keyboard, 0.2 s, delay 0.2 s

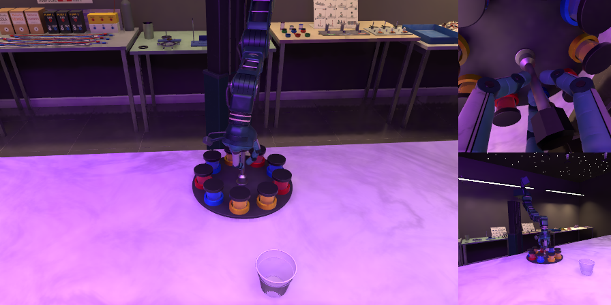R 42 581 853, 10 96 27, 34 -29 90, 17, tips 0 -14 153, 15 9 153, -16 9 153. Base. Camera 671, 0 54 84, 100 0 0

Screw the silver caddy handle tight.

> d1 f1 s1 x17 thumb 0 3 0 index 1 1 0 middle 0 1 0
